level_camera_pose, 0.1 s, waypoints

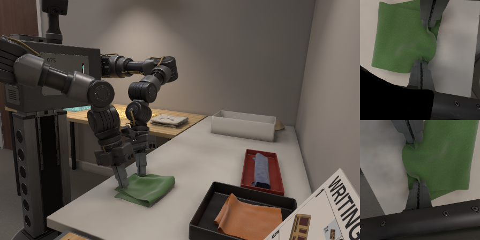R -157 360 680, 29 95 -5, 89 -29 -36, 2. L -113 356 761, 13 89 -44, -79 37 49, 2. Base. Camera 1161, 1 22 98, 100 -5 0
R461590420529595495589471464002 L472589440513589456421537549002 B500500500

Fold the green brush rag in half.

R461591420529595495589471464000 L472590440514589456421537550000 B499500500
